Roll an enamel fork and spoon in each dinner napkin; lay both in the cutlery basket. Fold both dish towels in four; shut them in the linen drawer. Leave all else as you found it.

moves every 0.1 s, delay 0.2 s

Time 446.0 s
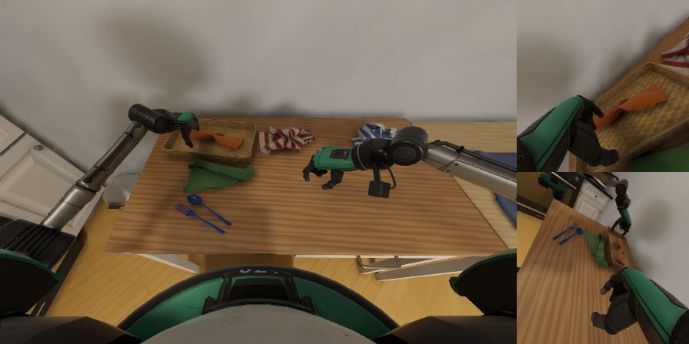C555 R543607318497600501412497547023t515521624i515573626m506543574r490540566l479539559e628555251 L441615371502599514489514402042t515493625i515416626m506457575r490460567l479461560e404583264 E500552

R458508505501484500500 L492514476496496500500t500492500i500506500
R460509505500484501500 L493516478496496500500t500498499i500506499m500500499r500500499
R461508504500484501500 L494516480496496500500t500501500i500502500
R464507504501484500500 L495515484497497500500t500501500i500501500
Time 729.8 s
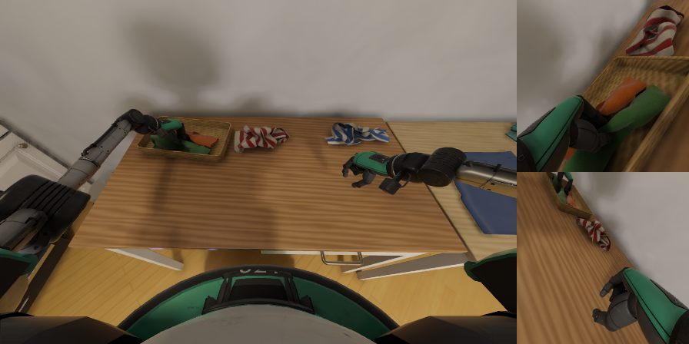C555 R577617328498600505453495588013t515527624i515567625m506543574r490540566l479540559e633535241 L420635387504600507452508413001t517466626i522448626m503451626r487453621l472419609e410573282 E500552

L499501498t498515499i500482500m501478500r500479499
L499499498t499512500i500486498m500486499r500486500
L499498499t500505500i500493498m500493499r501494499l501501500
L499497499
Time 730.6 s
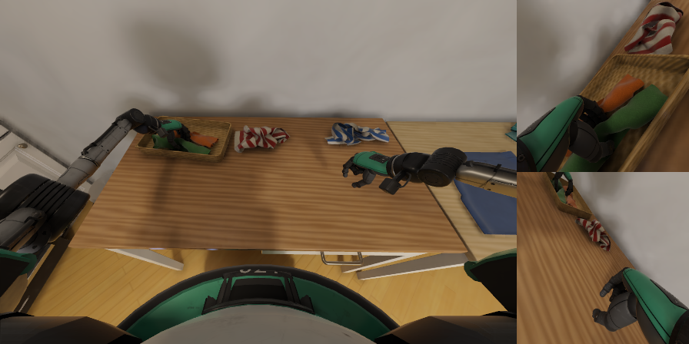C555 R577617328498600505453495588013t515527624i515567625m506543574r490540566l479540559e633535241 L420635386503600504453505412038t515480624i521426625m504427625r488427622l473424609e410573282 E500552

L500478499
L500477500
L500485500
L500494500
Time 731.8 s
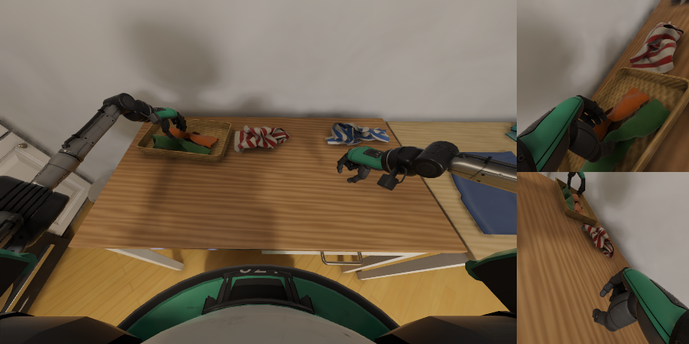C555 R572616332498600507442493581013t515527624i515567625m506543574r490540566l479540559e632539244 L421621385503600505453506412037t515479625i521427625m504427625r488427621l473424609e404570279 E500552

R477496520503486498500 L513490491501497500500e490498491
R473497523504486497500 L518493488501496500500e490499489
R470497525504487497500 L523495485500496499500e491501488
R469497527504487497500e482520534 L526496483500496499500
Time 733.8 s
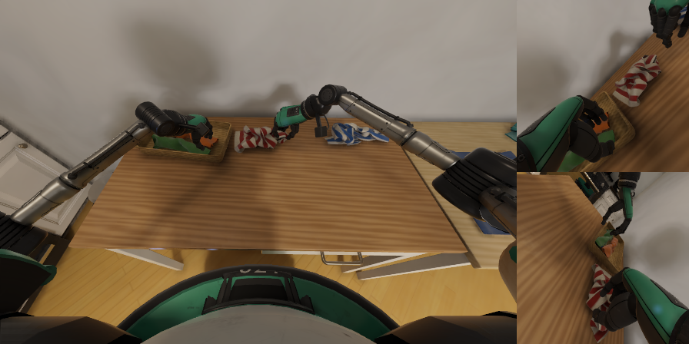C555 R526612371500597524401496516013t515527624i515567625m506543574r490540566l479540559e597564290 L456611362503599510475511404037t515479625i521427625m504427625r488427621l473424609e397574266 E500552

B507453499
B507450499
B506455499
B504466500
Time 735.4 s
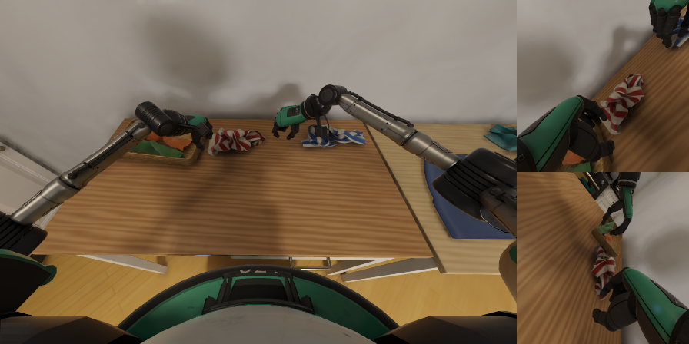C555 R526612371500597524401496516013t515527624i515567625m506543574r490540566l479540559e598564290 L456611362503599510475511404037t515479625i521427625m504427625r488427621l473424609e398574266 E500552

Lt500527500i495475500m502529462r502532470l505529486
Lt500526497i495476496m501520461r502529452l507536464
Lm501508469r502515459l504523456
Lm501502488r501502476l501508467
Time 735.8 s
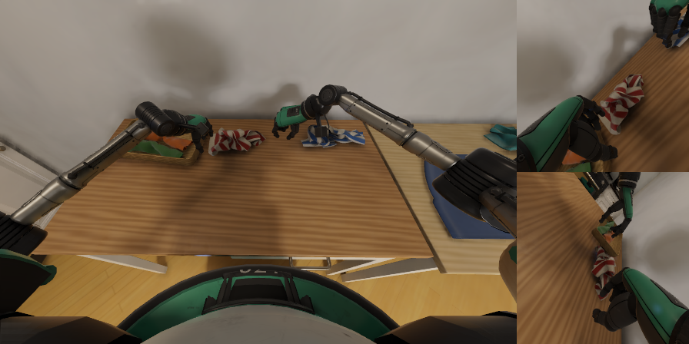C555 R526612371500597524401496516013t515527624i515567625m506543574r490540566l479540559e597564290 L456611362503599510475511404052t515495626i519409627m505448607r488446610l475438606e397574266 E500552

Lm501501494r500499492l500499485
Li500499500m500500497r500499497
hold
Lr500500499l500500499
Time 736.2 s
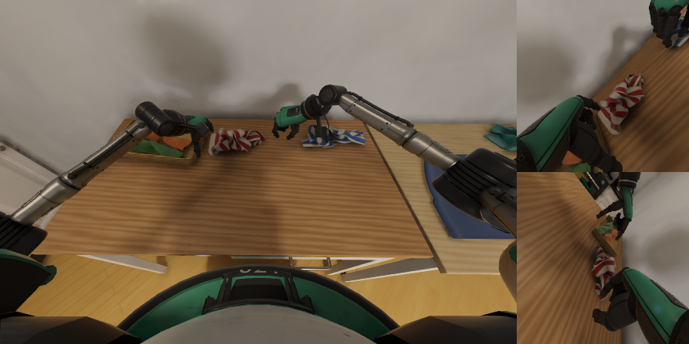C555 R526612371500597524401496516013t515527624i515567625m506543574r490540566l479540559e597564290 L456611362503599510475511404071t515512623i515395623m506457577r490460568l479462562e397574266 E500552

Lm500500499l500500499
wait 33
R499501502
R492507514500497502500
R484514527499494504500
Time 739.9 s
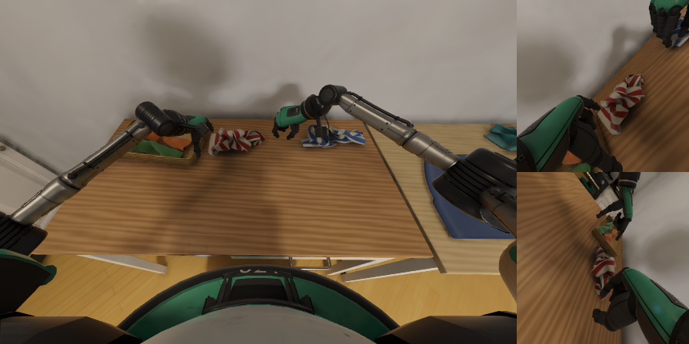C555 R526612371500597524401496516013t515527624i515567625m506543574r490540566l479540559e597564290 L456611362503599510475511404072t515512623i515394623m506456574r490460566l479461560e397574266 E500552

R480519533499492505500
R481520534500492504500
R485516528500494504500
R488511522500495503500
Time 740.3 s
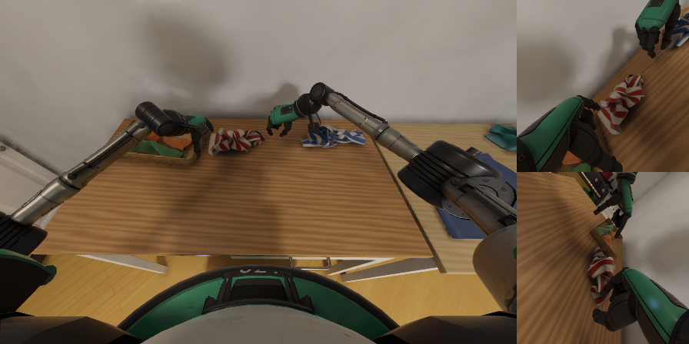C555 R519619382493597522401491508013t515527624i515567625m506543574r490540566l479540559e585565296 L456611362503599510475511404072t515512623i515394623m506456574r490460566l479461560e397574266 E500552

R492508516501496502500
R494504507e452476511
R497502501500499500500e477487504
R500501500500500500500e493496501
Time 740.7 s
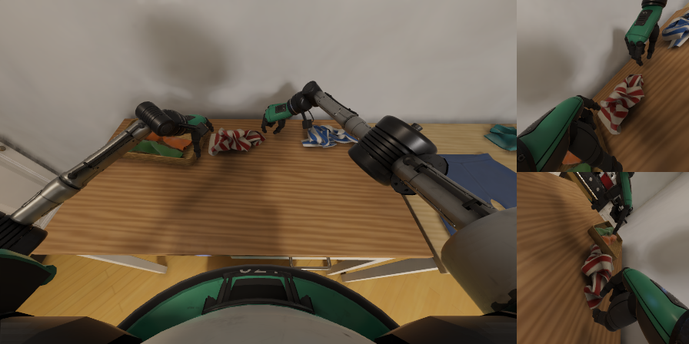C555 R515623390487597521401486501013t515527624i515567625m506543574r490540566l479540559e560559304 L456611362503599510475511404072t515512623i515394623m506456574r490460566l479461560e397574266 E500552

hold
hold
hold
hold
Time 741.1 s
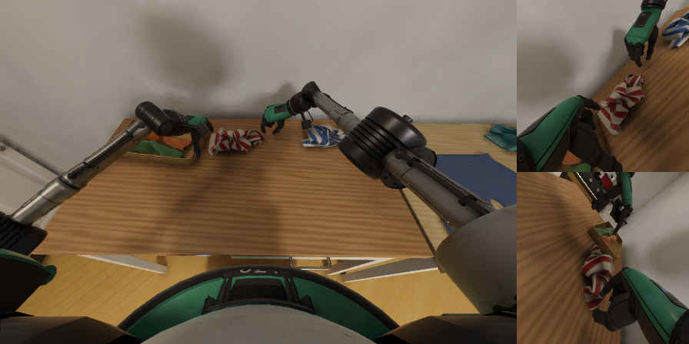C555 R514623390487597522401486500013t515527624i515567625m506543574r490540566l479540559e554556305 L456611362503599510475511404072t515512623i515394623m506456574r490460566l479461560e397574266 E500552

hold
hold
hold
hold
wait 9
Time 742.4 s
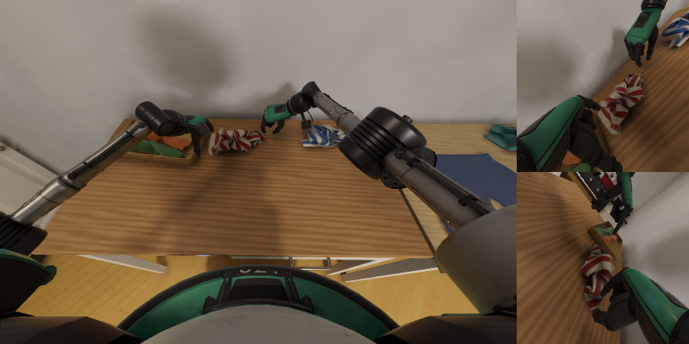C555 R514624390487597521401486500013t515527624i515567625m506543574r490540566l479540559e554556305 L456611362503599510475511404072t515512623i515394623m506456574r490460566l479461560e397574266 E500552

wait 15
R500499500e510506499 L500499500
Re519514498
R500499499e524519498 Le498506502
Re524520499 L500498500e498508503
Re523520500 L500498500e497511504
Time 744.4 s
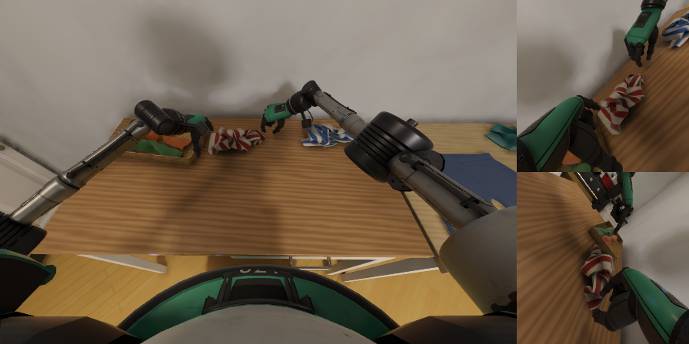C555 R514622390487597521401487500013t515527624i515567625m506543574r490540566l479540559e558557304 L456610362503599510475511404072t515512623i515394623m506456574r490460566l479461560e397574266 E500552

R500499500e521521501 Le497514505
Re520522502 Le497515506
Re519521503 Le496516507
Re518520503 Le497516508
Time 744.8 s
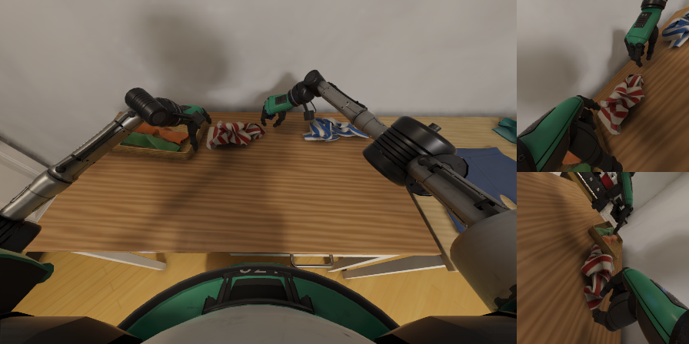C556 R514616388487597522401487501013t515527624i515567625m506543574r490540566l479540559e567559302 L456603360503599510475511404072t515512623i515394623m506456574r490460566l479461560e396571265 E500552

Re515519504 Le497516508
Re513518504 Le498516508
R500499500e511516504 L500499500e498514507
Re508513503 L500500500e498512506
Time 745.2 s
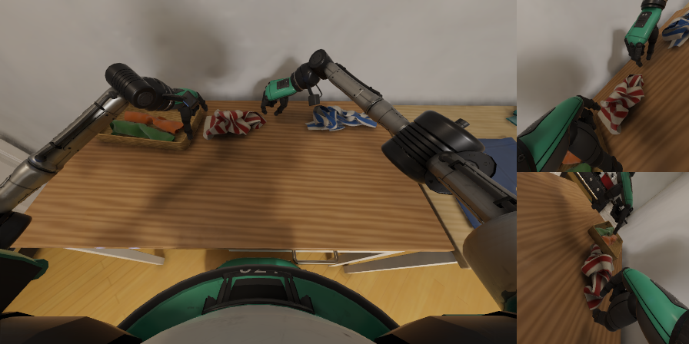C558 R514606385487597522401487501013t515527624i515567625m506543574r490540566l479540559e574557300 L456593357503599510475511404072t515512623i515394623m506456574r490460566l479461560e395568265 E500552

R500500500e506510503 Le499509505
R500500500e504507502
L500500499
R500499500 L500499500
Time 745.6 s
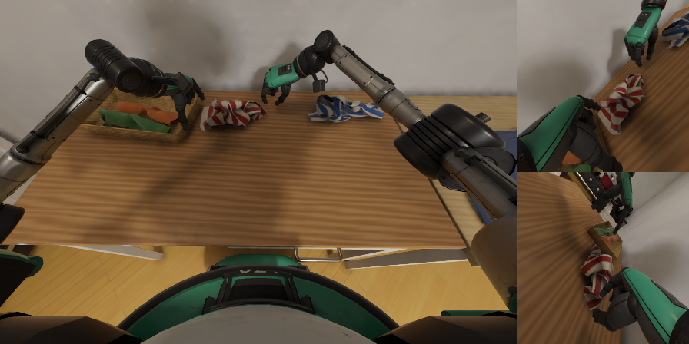C559 R514599382487597522401486501013t515527624i515567625m506543574r490540566l479540559e578556299 L456586354503599510475511404072t515512623i515394623m506456574r490460566l479461560e394567265 E500552

hold
L500501500
R500501500
hold
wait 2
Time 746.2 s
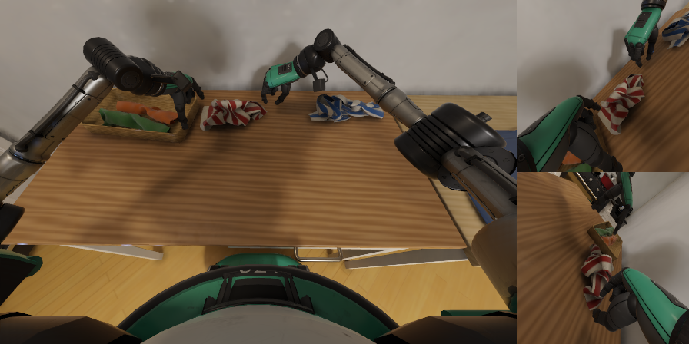C559 R514599382487597521401486500013t515527624i515567625m506543574r490540566l479540559e578557299 L456586354503599510475511404072t515512623i515394623m506456574r490460566l479461560e394567265 E500552

hold
R498505504502502500500
R495510508503505500500
R494513510504506500500
R494512510504506501500
R495513509504506500500
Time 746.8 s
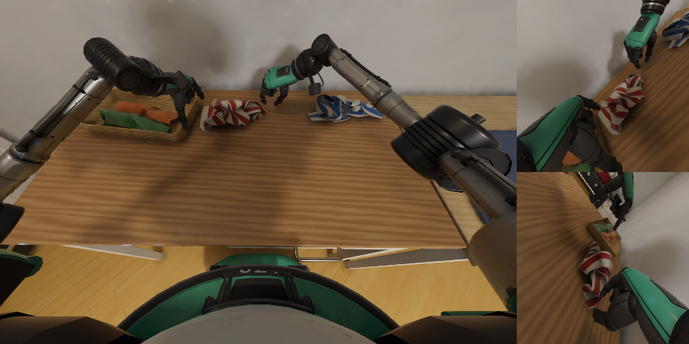C559 R513602385488596524401486504013t515527624i515567625m506543574r490540566l479540559e577557299 L456586354503599510475511404072t515512623i515394623m506456574r490460566l479461560e394567265 E500552

R495513508504506500500
R495512506
R497511504
R498509503
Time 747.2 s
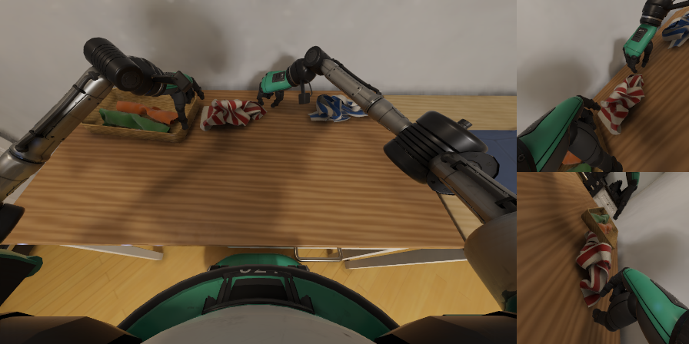C559 R511607388490595531402486512013t515527624i515567625m506543574r490540566l479540559e575560299 L456586354503599510475511404072t515512623i515394623m506456574r490460566l479461560e394567265 E500552

R499509502500501500500
R498509501
R499510500
R499509501
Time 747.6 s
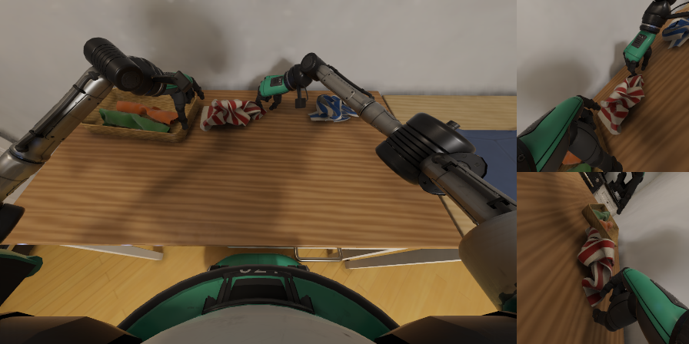C559 R510611390490595531402485512013t515527624i515567625m506543574r490540566l479540559e572561299 L456587354503599510475511404072t515512623i515394623m506456574r490460566l479461560e394567265 E500552

R499508501
R499505501
hold
Rt501500500
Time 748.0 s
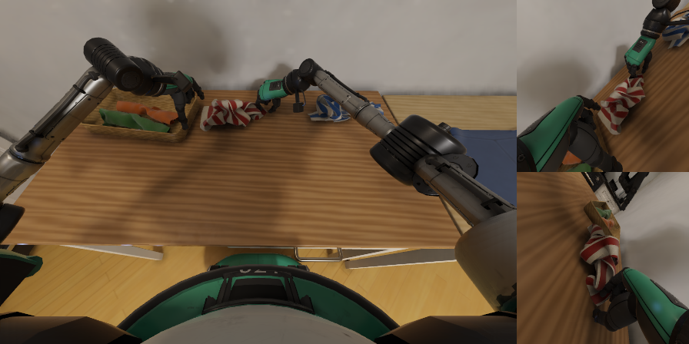C559 R510614390490595531402485513013t514527624i515567625m506543574r490540566l479540559e570562299 L456586354503599510475511404072t515512623i515394623m506456574r490460566l479461560e394567265 E500552

hold
hold
hold
hold
hold
Rt502500500
hold
hold
hold
Rt502499501
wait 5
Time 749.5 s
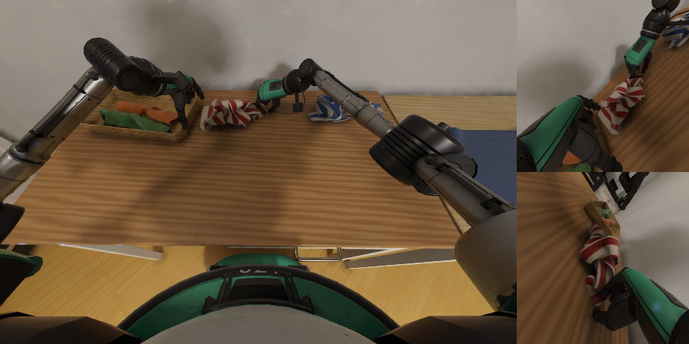C559 R510614390490594531402486513013t515527624i515567625m506543574r490540566l479540559e569562299 L456586354503599510475511404072t515512623i515394623m506456574r490460566l479461560e394567266 E500552

Rt502499500
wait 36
Rt503499500
hold
hold
hold
hold
hold
R498503499499501497500t500504500i500495500
R497503499498502494500
R497504499499501495500i500495500
R497503500t501504500i501494500
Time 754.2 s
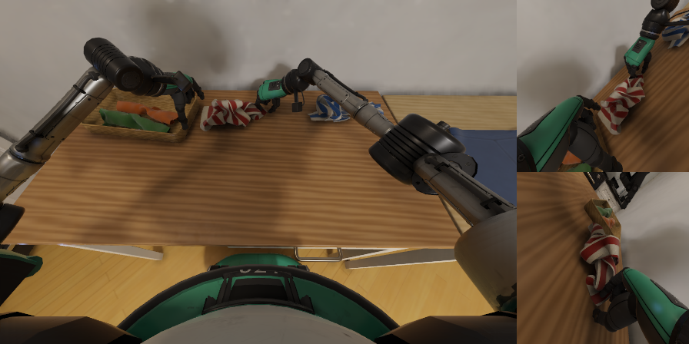C559 R509614390493595531402488514012t514527624i515565626m506543574r490540566l479540559e569562299 L456586354503599510475511404072t515512623i515394623m506456574r490460566l479461560e394567266 E500552

R498503500t501504500
Ri501494500
Rt502505500i501494500
Rt502505500i501494500
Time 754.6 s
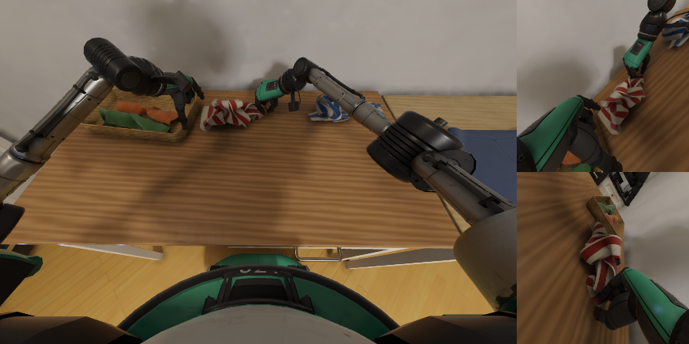C559 R509615390496595530401492514006t513530624i516558626m506543574r490540566l479540559e568561300 L456586354503599510475511404072t515512623i515394623m506456574r490460566l479461560e394567266 E500552

Rt502506500i501494499
Rt502506500i501494499
Rt502507500i501495499
Rt502507500
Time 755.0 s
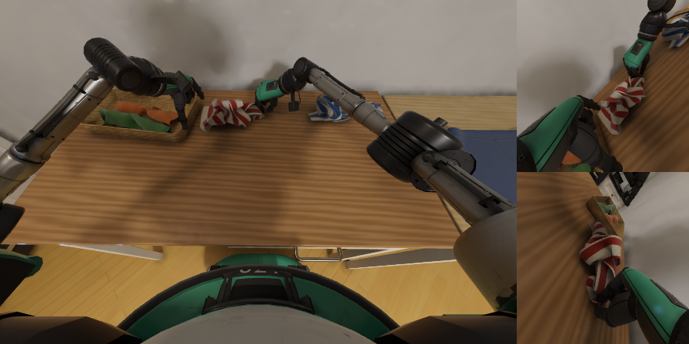C559 R509615390496595530401492514000t513534625i517552626m506543574r490540566l479540559e568561300 L456586354503599510475511404072t515512623i515394623m506456574r490460566l479461560e394567266 E500552

Rt502508499i500497499
Rt502510499
Rt502510499
Rt502508497i500495498
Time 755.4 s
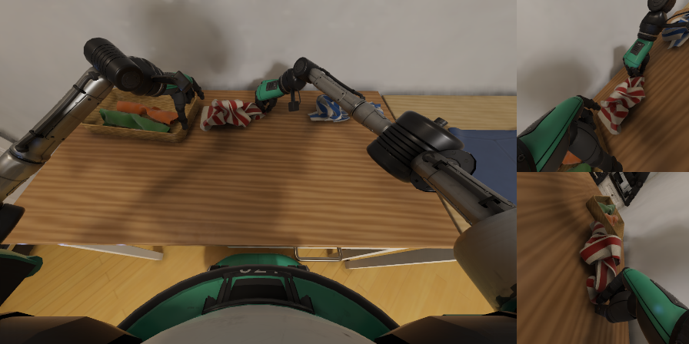C559 R509615390496595531401491514000t513537626i517549625m506543574r490540566l479540559e568561300 L456586354503599510475511404072t515512623i515394623m506456574r490460566l479461560e394567266 E500552

R501500499t503515495i502487495m500500498r500501498l500500499
R502497499t504521492i504481492m500500497r500500497l501500497
R504493498t504523491i503481491m500500497
R504490498t503517494i502487494m500500497r500500497
